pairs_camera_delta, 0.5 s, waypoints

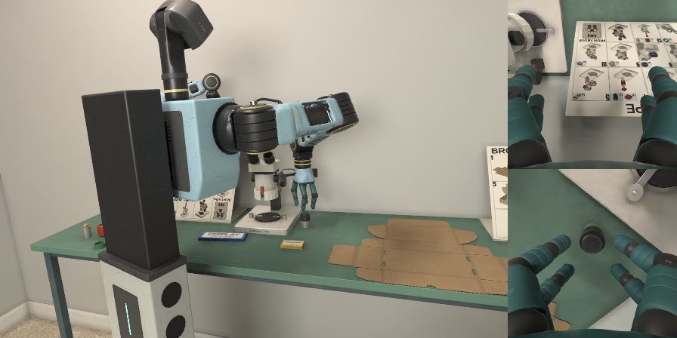R 182 124 1285, 7 98 20, -27 -18 95, 43, tips 19 -30 131, 19 29 131, -19 29 131, -19 -29 131. L -141 -111 1390, 7 98 20, -94 0 35, 112, tips 18 66 131, 19 -66 131, -19 -66 132, -19 66 131. Base. Camera 1262, -7 -98 -20

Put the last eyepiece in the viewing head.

R: position x=+4 y=+46 z=+8 grip=+1 thumb thumb_x=+0 thumb_y=+1 thumb_z=+0 index index_x=+0 index_y=-1 index_z=+0 middle middle_x=+0 middle_y=+0 middle_z=+0 ring ring_x=+0 ring_y=+0 ring_z=+0 | L: position x=+0 y=+0 z=+0 thumb thumb_x=+0 thumb_y=+0 thumb_z=+0 index index_x=+0 index_y=+0 index_z=+0 middle middle_x=+0 middle_y=+0 middle_z=+0 ring ring_x=+0 ring_y=+1 ring_z=+0 | base forward=+0 left=+0 turn_left=+0.0
